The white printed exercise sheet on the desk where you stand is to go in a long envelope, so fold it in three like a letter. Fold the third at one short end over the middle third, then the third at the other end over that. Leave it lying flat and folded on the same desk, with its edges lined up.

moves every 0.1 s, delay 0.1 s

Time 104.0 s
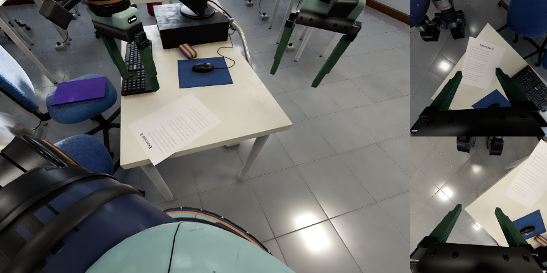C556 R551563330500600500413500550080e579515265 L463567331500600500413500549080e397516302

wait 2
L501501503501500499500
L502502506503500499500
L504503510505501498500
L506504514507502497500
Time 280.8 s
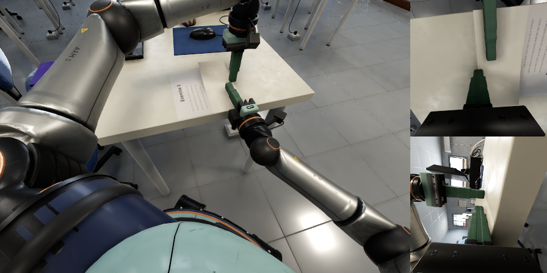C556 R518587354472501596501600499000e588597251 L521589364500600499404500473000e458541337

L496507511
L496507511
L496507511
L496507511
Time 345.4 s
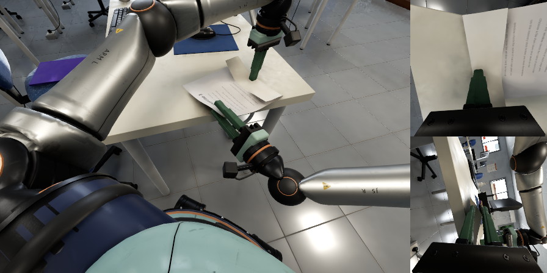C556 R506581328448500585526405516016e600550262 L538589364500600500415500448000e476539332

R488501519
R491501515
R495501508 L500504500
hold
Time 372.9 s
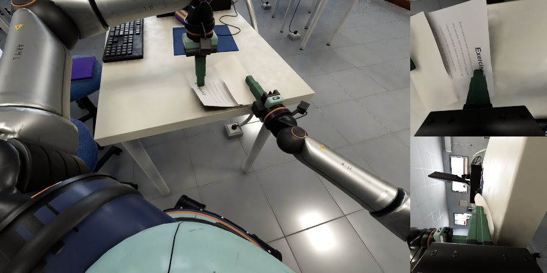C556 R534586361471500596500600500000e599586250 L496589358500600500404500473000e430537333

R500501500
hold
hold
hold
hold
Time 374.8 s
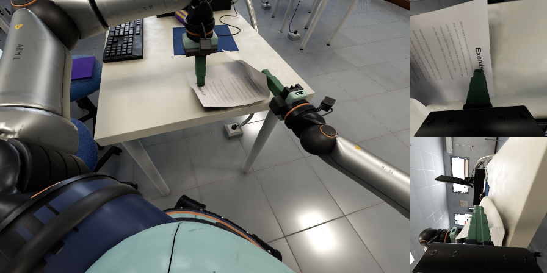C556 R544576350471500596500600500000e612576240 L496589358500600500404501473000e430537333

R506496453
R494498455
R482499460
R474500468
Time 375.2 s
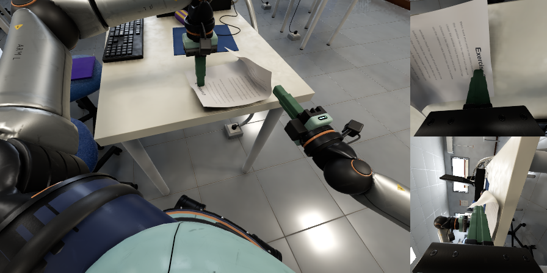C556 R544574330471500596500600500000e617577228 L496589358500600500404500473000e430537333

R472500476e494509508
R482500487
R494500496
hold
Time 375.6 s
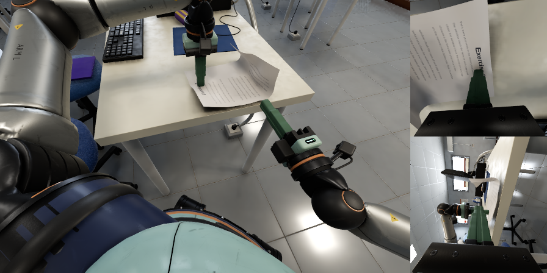C556 R535574321471500596500600500000e615579230 L496589358500600500404500473000e430537333

hold
hold
hold
R509500506
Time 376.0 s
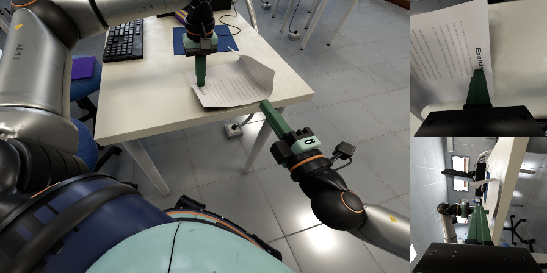C556 R535574321471500596500600500000e615579230 L496589358500600500404500473000e430537333

R519499512500499500500
R525498515
R527498516
R528497516
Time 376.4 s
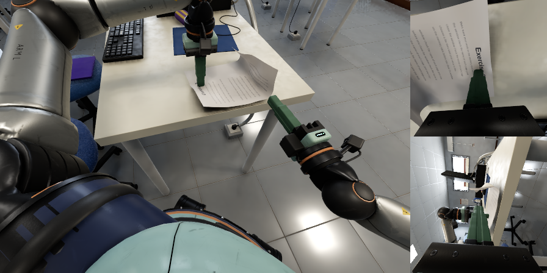C556 R543573326470500595500600500000e618575226 L496589358500600500404500473000e430537333

R528498517500499500500
R528498518
R524498520
R514499525
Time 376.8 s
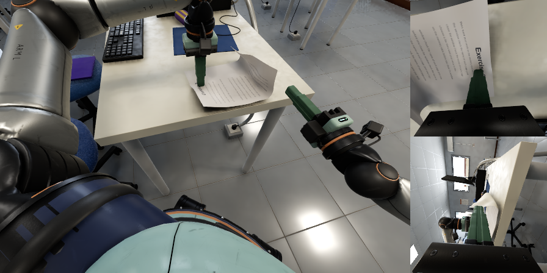C556 R556572334469500595500600500000e620572223 L496589358500600500404500473000e430537333

R502502530
R495503532
R493503531
R490503531
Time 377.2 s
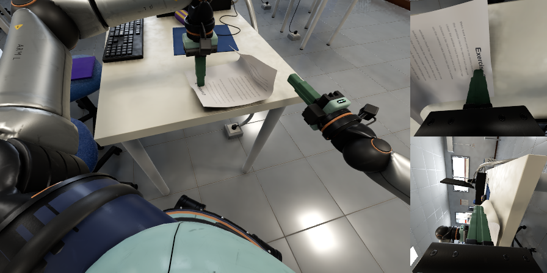C556 R556573347469499595500600501000e616573234 L496589358500600500404500473000e430537333

R488503530
R486503530
R484503527
R478504519e485498523
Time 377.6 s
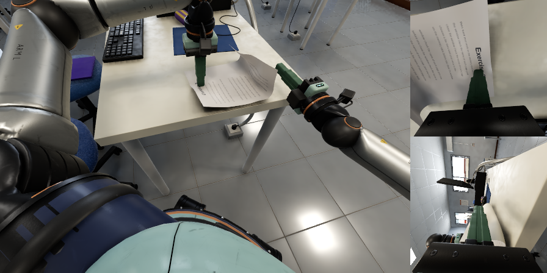C556 R551574360469499595500600501000e609575246 L496589358500600500404500473000e430537333

R473504509e486499519
R471505500e488505512
R471508493e489509508
R474510491e490511505
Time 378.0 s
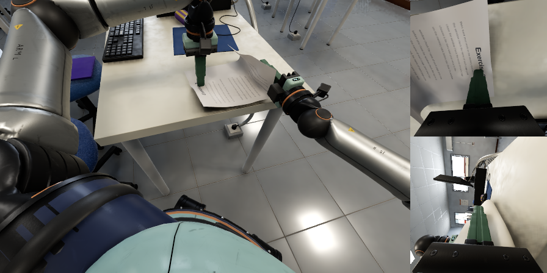C556 R539576363469500595500600501000e603576252 L496589358500600500404500473000e430537333

R478511493e490512503
R488511496e492511501
R496509499
R500508500
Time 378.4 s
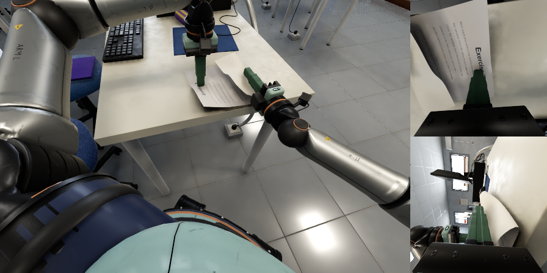C556 R532580361469500595500600500000e600581253 L496589358500600500404500473000e430537333

R500508500
R501508501
R500508501
R500506500
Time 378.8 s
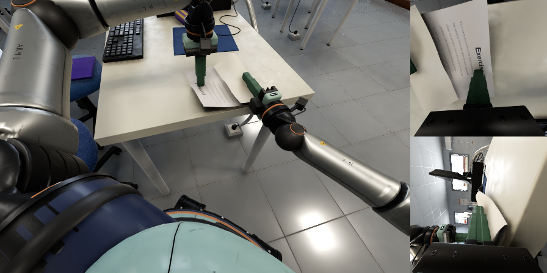C556 R532584361469500595500600500000e599583252 L496589358500600500404500473000e430537333

R500505500
R500504500
R500504500
hold
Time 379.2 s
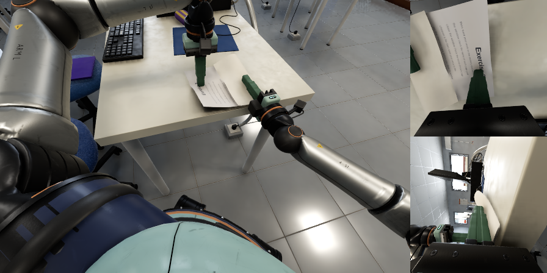C556 R531586360469500595500600500000e598585251 L496589358500600500404500473000e430537333

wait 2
R500501501
R500502501
R500504500
R500504500
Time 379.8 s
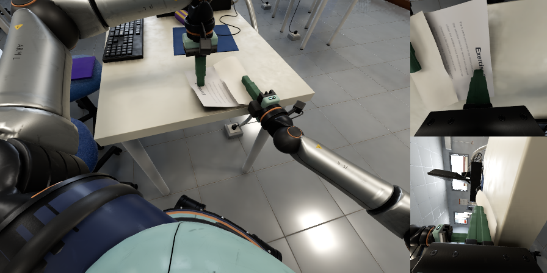C556 R532587361469500595500600500000e598586251 L496589358500600500404500473000e430537333

R500505500
R500506500
hold
hold
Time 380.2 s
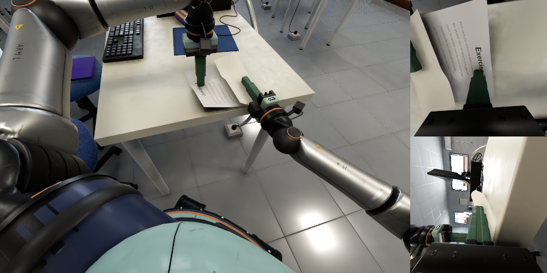C556 R532587361469500595501600500000e598585251 L496589358500600500404501473000e430537333

hold
R500505500500500501500
hold
R500504500
hold
hold
hold
R500505500
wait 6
R500501500
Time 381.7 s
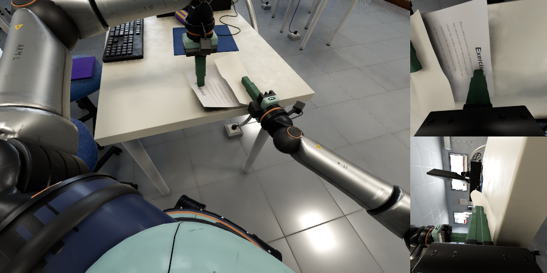C556 R532587361469500595500600500000e598585251 L496589358500600500404501473000e430537333

hold
R500500500
R500498500
R500497500
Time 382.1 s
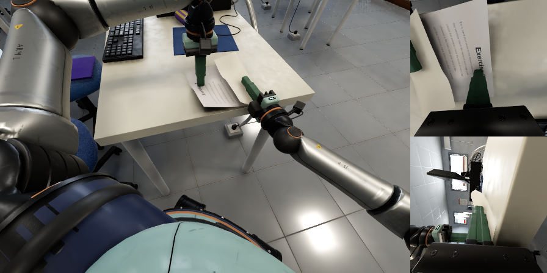C556 R531586360469500595500600500000e598585251 L496589358500600500404500473000e430537333

R501496500
R501496500
R500496501
R500496501
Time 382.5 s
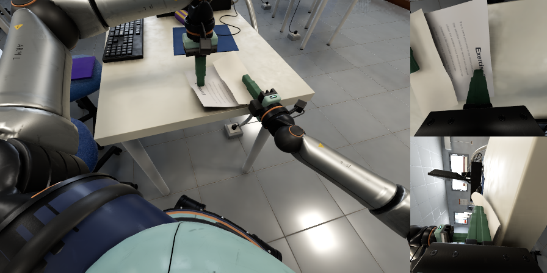C556 R532585361469500595500600500000e599584252 L496589358500600500404500473000e430537333

R500496500
R500497500
R500498500
R500499500
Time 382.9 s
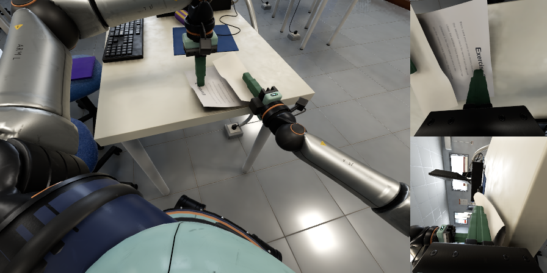C556 R532583360469500595500600500000e599583252 L496589358500600500404500473000e430537333

hold
hold
R503500501
R505499502
R507499503
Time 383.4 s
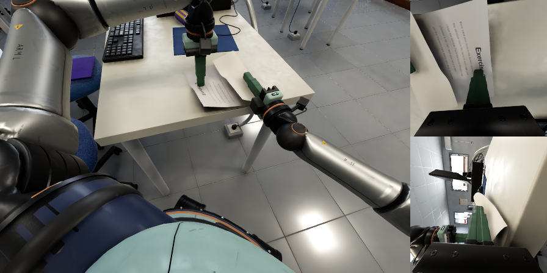C556 R533583361469500595500600500000e600582252 L496589358500600500404500473000e430537333

R507499503
R507499503
R506499502
R506499502
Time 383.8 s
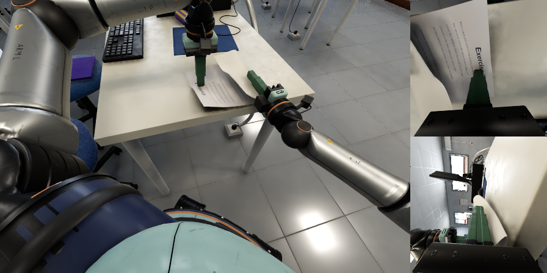C556 R536582362469500595500600500000e601581251 L496589358500600500404500473000e430537333

R508497501501500500500
R514491492
R518485480
R517484467
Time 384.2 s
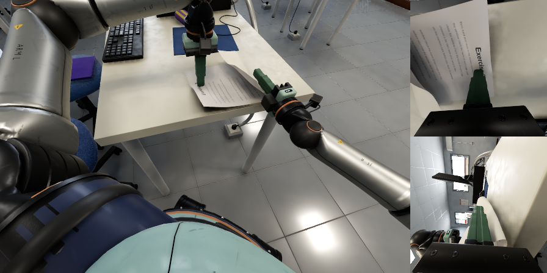C556 R541578358469499595500600501000e606579247 L496589358500600500404500473000e430537333

R514490458
R510495454
R506498453e519495465
R495498455e512497473
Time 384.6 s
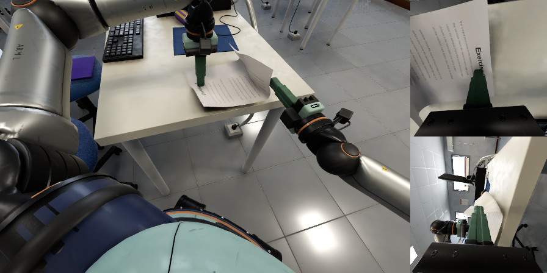C556 R546575338469499595500600501000e616576232 L496589358500600500404501473000e430537333

R483499459
R474500467
R473500476
R482500487
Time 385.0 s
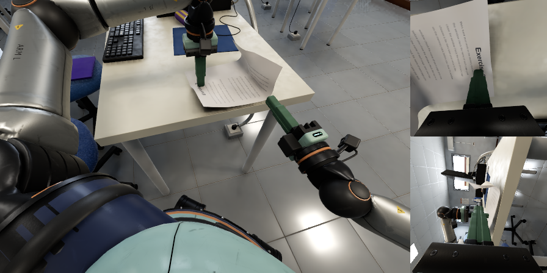C556 R537574323469499595500600501000e616579229 L496589358500600500404500473000e430537333

hold
hold
hold
hold
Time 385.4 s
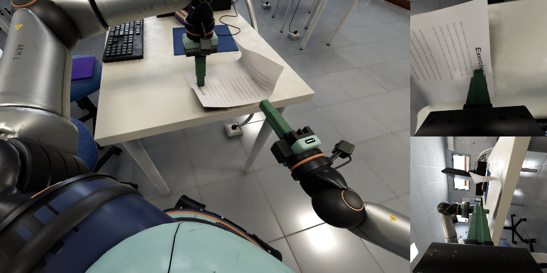C556 R535575322469499595500600501000e615580229 L496589358500600500404500473000e430537333

hold
hold
R509499506
R519499511
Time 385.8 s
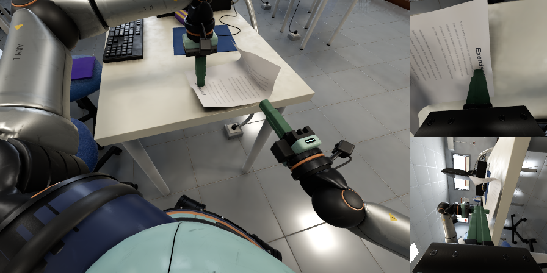C556 R537574323469499595500600501000e616579229 L496589358500600500404500473000e430537333

R525498514
R527497515
R529498516
R528498516
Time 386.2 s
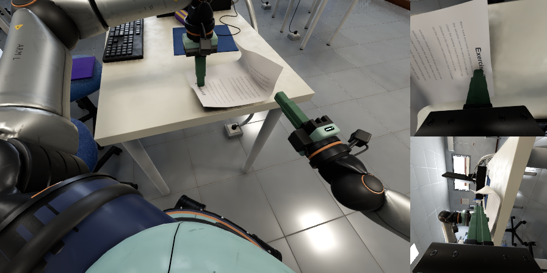C556 R548573329469499595500600501000e619575224 L496589358500600500404501473000e430537333

R527498518
R524498520
R514500525
R502501530
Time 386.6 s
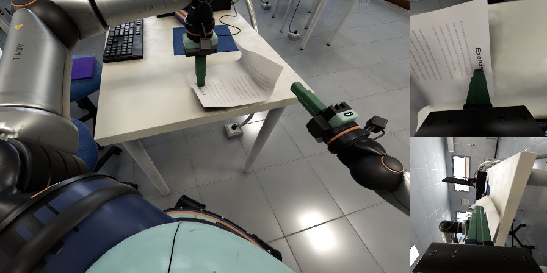C556 R558572338469499595500600501000e619573225 L496589358500600500404500473000e430537333

R495502532
R492502532
R490503531e488497530
R488503530e487497529
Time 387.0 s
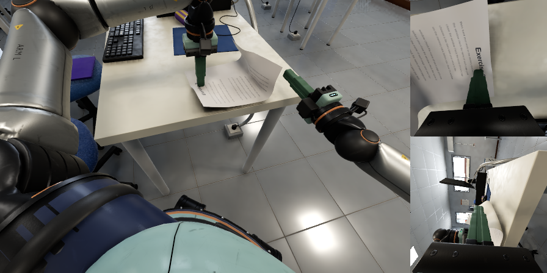C556 R555573352469499595500600501000e614573237 L496589358500600500404500473000e430537333

R486503529e484501527
R484504526499500500500e483502525
R478503518
R473504508
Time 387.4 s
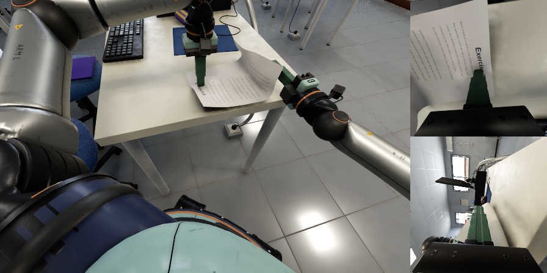C556 R547574363468499595500600501000e607574249 L496589358500600500404500473000e430537333

R471506499
R472507493
R475509492
R478512493
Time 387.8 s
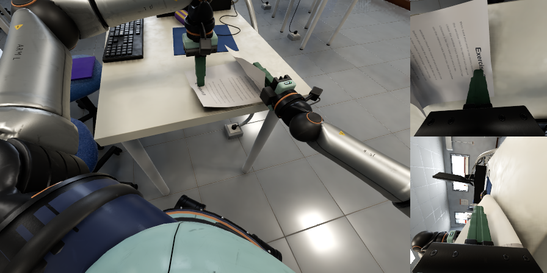C556 R535577362469499595500600500000e602578253 L496589358500600500404500473000e430537333

R489511496
R496509499
R501508501
R502508501
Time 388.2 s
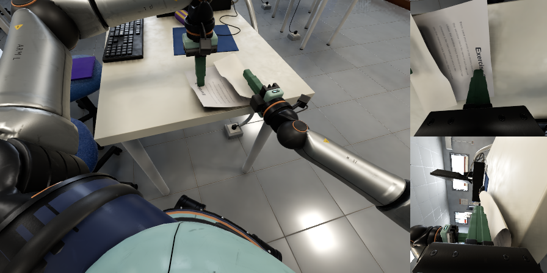C556 R532582361469500595500600500000e600582252 L496589358500600500404500473000e430537333

R502508501
R502507501
R502507501
R503506501
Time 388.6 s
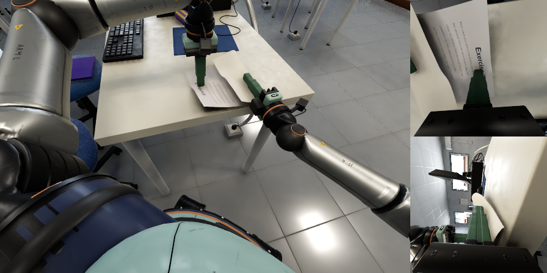C556 R532585361469500595500600500000e599584251 L496589358500600500404500473000e430537333

R503505501
R503505501
R502503501
hold
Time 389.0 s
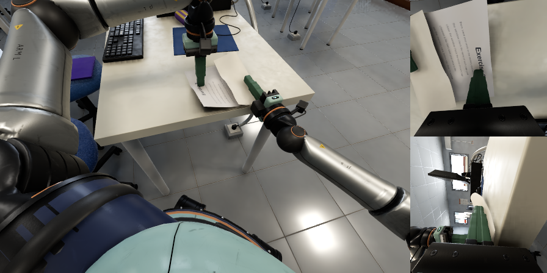C556 R534586361469500595500600500000e599585250 L496589358500600500404500473000e430537333

hold
hold
R500501501
R500502501
R500503500
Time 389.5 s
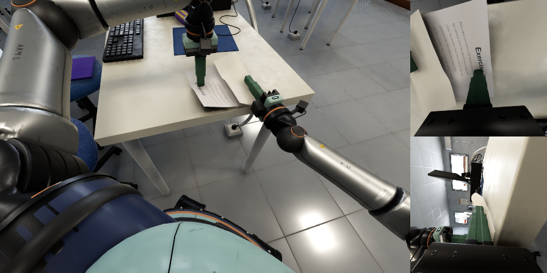C556 R534587361469500595500600500000e599586250 L496589358500600500404500473000e430537333

R500503500
hold
R500504500
hold
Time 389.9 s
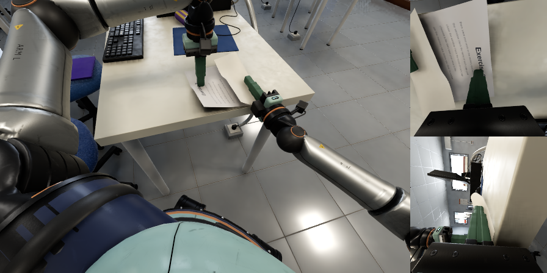C556 R534587361469500595500600500000e599585251 L496589358500600500404501473000e430537333

hold
L500487500
R500503500 L501474502
L508467508501500499500
L516471515503499499500
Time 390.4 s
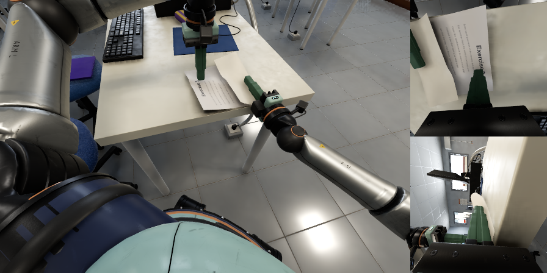C556 R534587361469500595500600500000e599585250 L497580359501600501404501474000e433534333

R500502500 L525482523504499498500
L532494530505499497500
L534501533506499497500
L536501534507499497500
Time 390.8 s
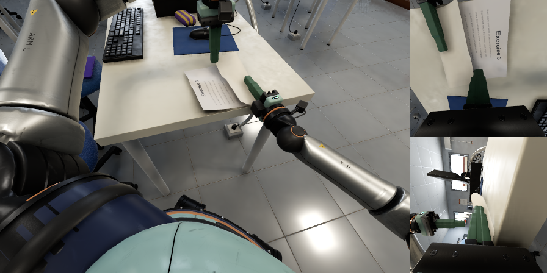C556 R534587361469500595500600500000e599585250 L510575371505600507404506472000e447531335

R500503500 L535501533507499497500
L534502532506499497500
R500502500 L526510525
L518518518501499499500
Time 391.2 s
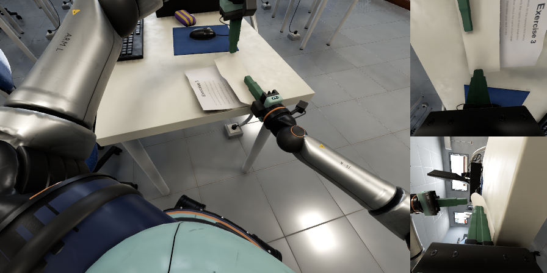C556 R534587361469500595500600500000e599585251 L524577384508599514405512471000e464532334

L508514510
hold
hold
hold
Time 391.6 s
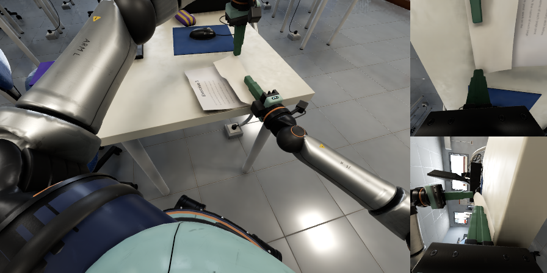C556 R534587361469500595500600500000e599585250 L526581386508599514405512470000e467534333

R500503500 L499506498498500501500
L497514496496499503500
R500502500 L497521496496499503500
L499523499497500502500
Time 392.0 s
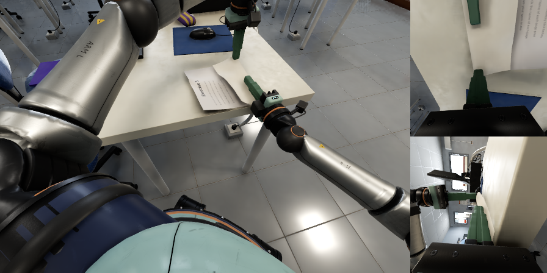C556 R534587361469500595500600500000e599585251 L525586385505599510405508469000e469537334

L500516500
L501504499
L501491497
R500503500 L503482492
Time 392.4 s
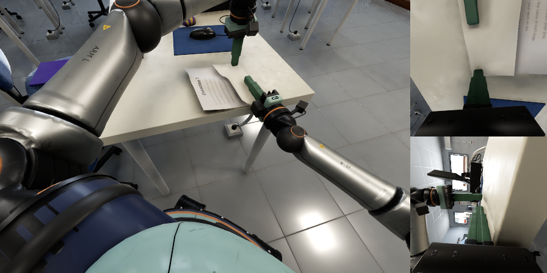C556 R534587361469500595500600500000e599585250 L525588384504600509405507469000e469537333

L505487486497500501500
R500502500 L505501484494499503500
L504513489495499503500
L501517496497500502500
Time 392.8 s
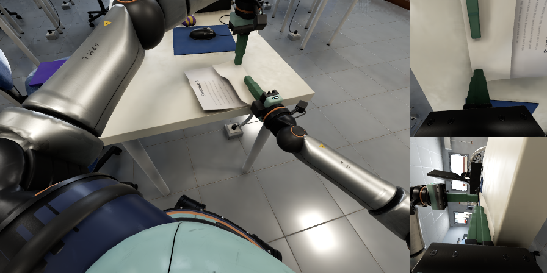C556 R534587361469500595500600500000e599585250 L527587379501600503405502469000e472537333

L500511500
hold
hold
R500503500 L502490496
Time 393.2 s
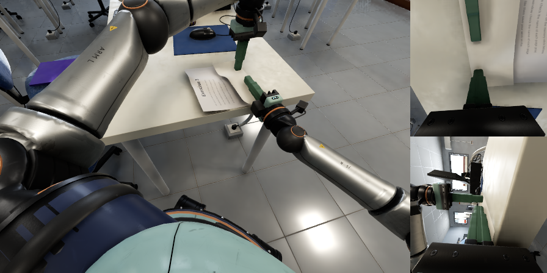C556 R534587361469500595500600500000e599585250 L527589379500600502405501469000e473538333

L504482491
L505493487499500500500
R500502500 L504510487
L502512491
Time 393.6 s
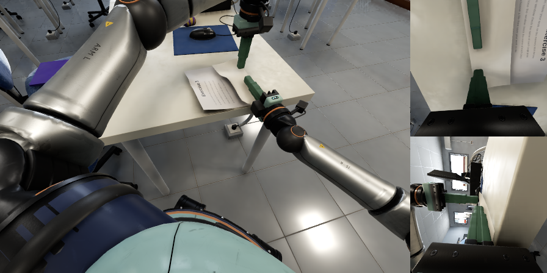C556 R534587361469500595500600500000e599585250 L529587374500600501405501469000e471537333

hold
L500501500
hold
hold
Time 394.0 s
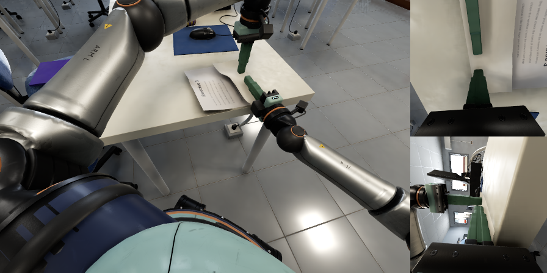C556 R534587361469500595500600500000e599585250 L529588373500600501405501469000e471538333

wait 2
L500502500
L500503500
L500504500
L500504500
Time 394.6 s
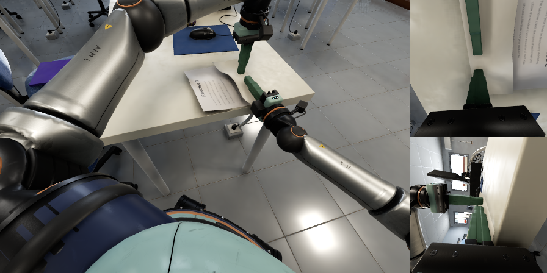C556 R534587361469500595500600500000e599585250 L529589373500600501405501469000e471538333

L500504500
R500503500
hold
hold
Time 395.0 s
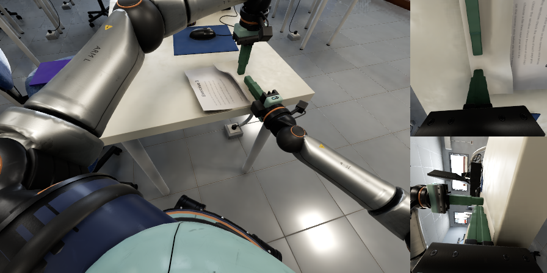C556 R534587361469500595500600500000e599585251 L529589373500600501405501469000e471538333

R504497490
R507492480 L500505500
R511492470
R513497462 L500504500
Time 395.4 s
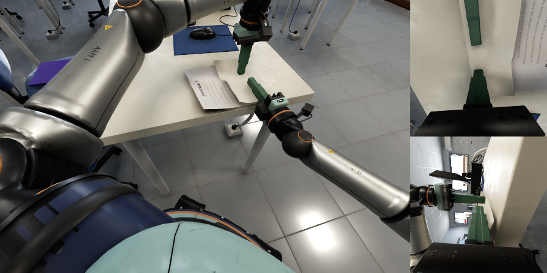C556 R537584353469500595500600500000e604584245 L529589373501600501405501469000e471538333

R515499459
R515499460501500500540
R515500460501501500540
R516501459500501500540e515497461
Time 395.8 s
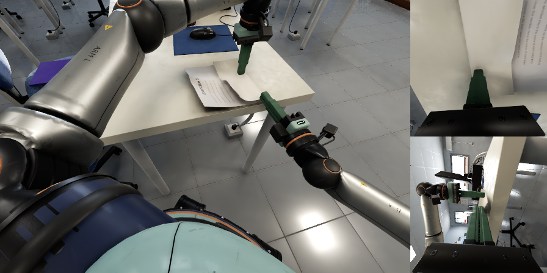C556 R543584335469500595500600500010e613585229 L529589373500600501405501469000e470538333

R518503460500501500536e514495458
R519505461500502500500e511496455
R519506461500502500500e508495453
R519506463501502500500e505493453
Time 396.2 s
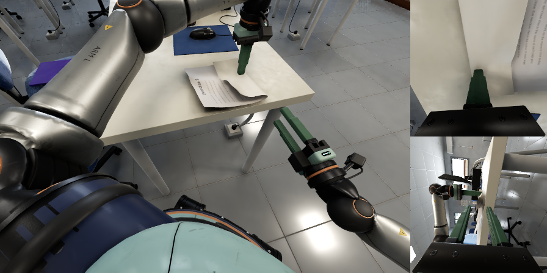C556 R551586317472500596500600500045e618582209 L529589373500600501405501469000e470538333

R518510468
R515513476
R509509487
R503503496
